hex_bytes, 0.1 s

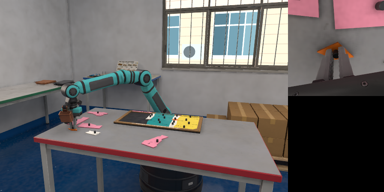R -434 458 1235, 1 100 0, 100 -1 -6, 10. Base. Camera 477, 0 21 98, 100 0 0

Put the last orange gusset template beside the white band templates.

7F77FF74B800800800FED800800800
